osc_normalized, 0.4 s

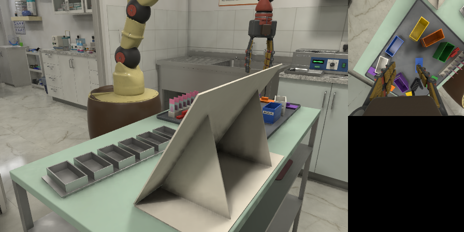R 659 -100 1073, -2 0 -100, -93 -36 2, 64. Base. Camera 654 -1190 1226, -28 90 -32, 95 30 0

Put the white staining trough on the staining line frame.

[0.391, 0.313, -0.189, -0.005, 0.002, -0.456, 0.03, 0.000, 0.000, 0.000]
